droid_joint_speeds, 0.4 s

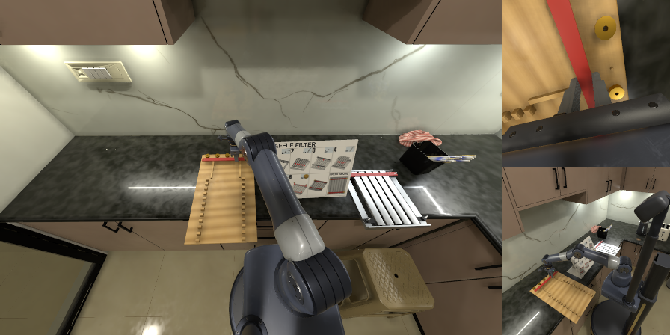R joints -21 82 27 0 71 -70, 680 241 41, 0 -1 -100, 100 2 0, 21. Torso joints 575. Base. Head 0 52. Camera 18 155 786, 62 0 -78, 0 -100 0

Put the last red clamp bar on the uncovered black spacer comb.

[0.00, -0.10, 0.03, 0.01, 0.06, 0.00, 1.00, 0.000, 0.000, 0.000, 0.000, 0.00, 0.00]
